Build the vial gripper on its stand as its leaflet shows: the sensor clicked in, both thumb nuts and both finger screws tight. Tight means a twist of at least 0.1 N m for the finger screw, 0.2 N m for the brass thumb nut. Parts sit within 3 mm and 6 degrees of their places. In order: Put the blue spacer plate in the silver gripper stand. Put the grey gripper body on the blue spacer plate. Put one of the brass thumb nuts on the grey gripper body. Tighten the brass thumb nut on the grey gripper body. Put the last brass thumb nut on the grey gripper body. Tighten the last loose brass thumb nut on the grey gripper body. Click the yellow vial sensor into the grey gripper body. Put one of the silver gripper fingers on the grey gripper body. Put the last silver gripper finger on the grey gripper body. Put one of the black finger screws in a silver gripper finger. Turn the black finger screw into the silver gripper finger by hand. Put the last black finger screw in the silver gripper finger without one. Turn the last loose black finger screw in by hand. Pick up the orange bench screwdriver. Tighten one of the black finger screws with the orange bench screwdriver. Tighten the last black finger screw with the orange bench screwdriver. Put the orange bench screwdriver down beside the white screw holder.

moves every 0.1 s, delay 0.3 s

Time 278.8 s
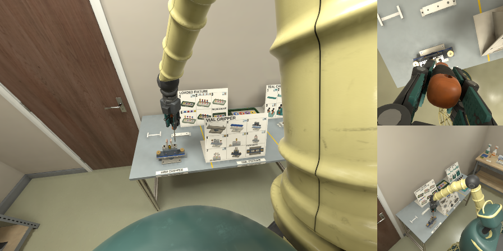C543 R483609372500600501589501455030e524462303

R519508536501457500500e546523541
R515516527502458500500e539525537
R511525519502458499500e531527535
R508533514501457499500e526529534
R507538511501456500500e524533534
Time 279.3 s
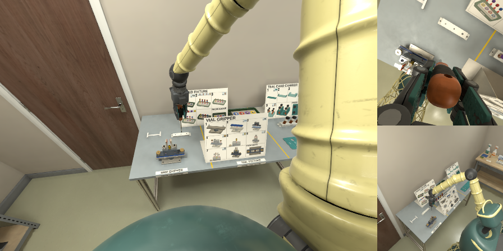C543 R493609392499600499591501541030e550469323

R507540509501455500500e523535533
R507539508501456500500e522536531
R506536507501458500500
R504533506501463500500
R503529504500478500500
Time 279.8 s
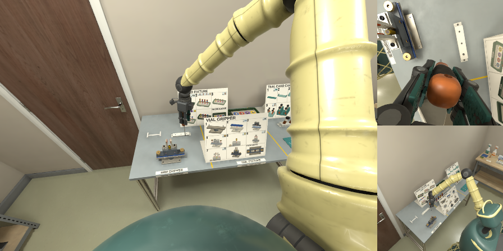C543 R497628399499600500532500595030e565486342

R502526502500492500507
R500519501
R499512500
R500508499
R500508499
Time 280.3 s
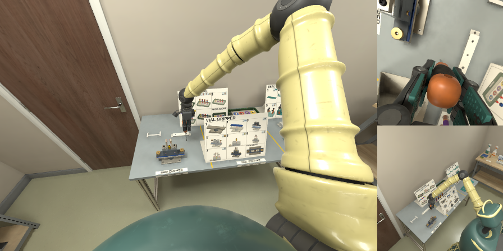C543 R500645402499600500488500599030e570501353

R493506499e495505504
R484504499
R475507497
R468511496
R465516496
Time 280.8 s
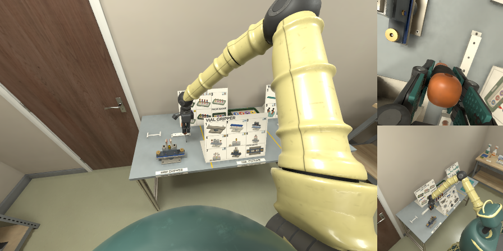C543 R497649402499600500488500599031e567504356

R465520496
R466524496e468518510
R467527496e469521510
R471530496
R475532497
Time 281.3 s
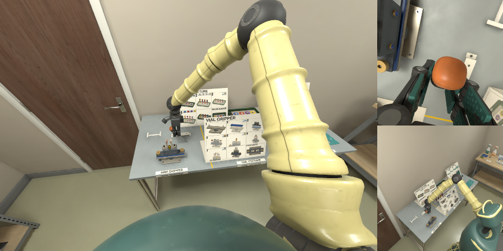C543 R481656400500600500488500599031e553508359

R481531498
R486529498
R491524498
R493518499
R495513499
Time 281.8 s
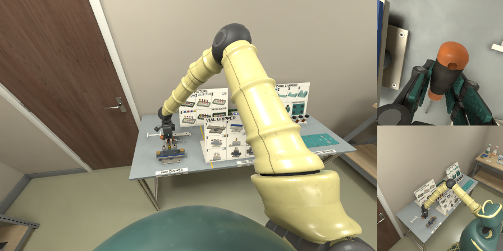C543 R467673398500600500488500599031e537520364

R495509499
R497505499
hold
hold
R500499500
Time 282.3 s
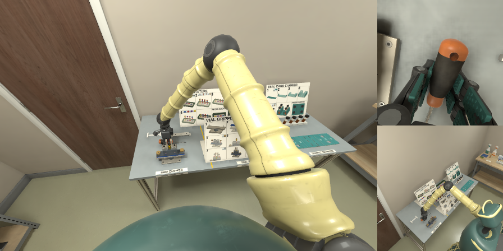C543 R464681398499600500489500599030e530527366

hold
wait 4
R499499500
hold
R500499500
hold
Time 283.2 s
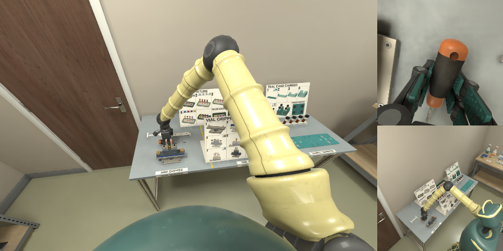C543 R464681398499600500489500599030e530527366

hold
R500500500500500500514
R500500500500500500506
hold
hold
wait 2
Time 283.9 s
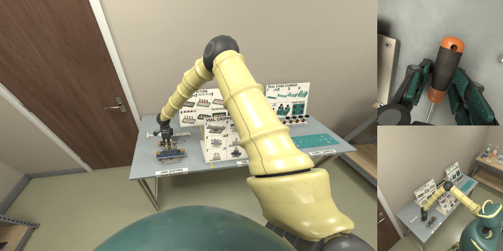C543 R464681398499600500489500599042e530527366

hold
hold
R499499499500500500510
hold
hold
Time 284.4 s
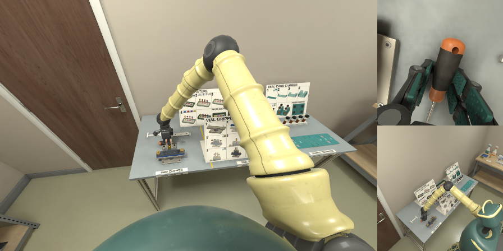C543 R464681398499600500489500599036e530527366

R500500500
R500495500
R500485500e508491498
R499472499500500500524e511483495
R496461499e511475491
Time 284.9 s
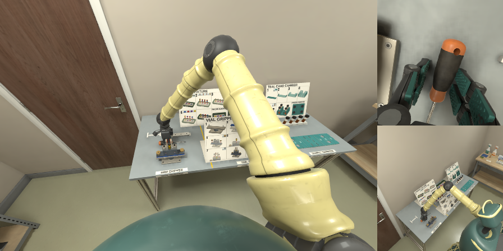C543 R464681398499600500489500599046e530527366

R491455498e509473489
R485453497e507474488
R482455497e504477488
R482459497e502480489
R485466497e501484491
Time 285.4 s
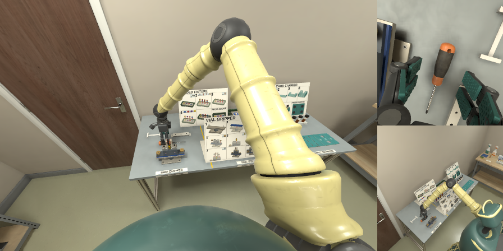C543 R461662398499600500489499599070e534517362

R487472498e500488493
R491480499e500491495
R494488499e500495497
R496493499e501497498
hold
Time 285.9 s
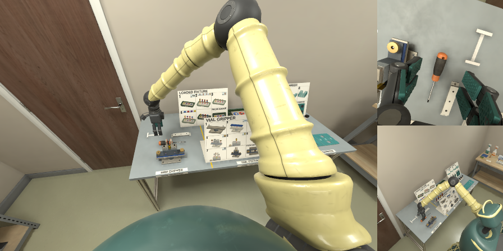C543 R453643396499600500489500599070e535507357

hold
hold
hold
hold
hold
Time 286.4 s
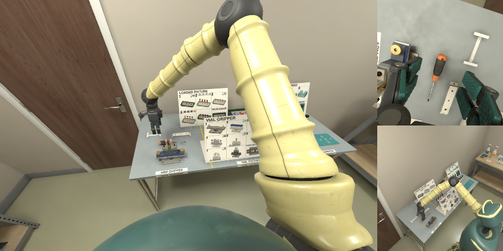C543 R452641396499600500488500599070e535506356

hold
hold
hold
hold
hold
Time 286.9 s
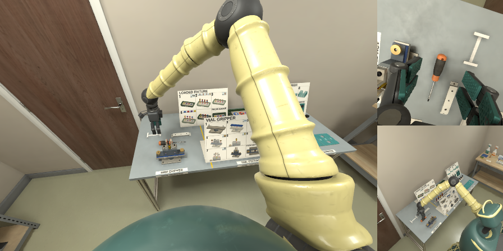C543 R452641396499600500488500599070e535506356

done
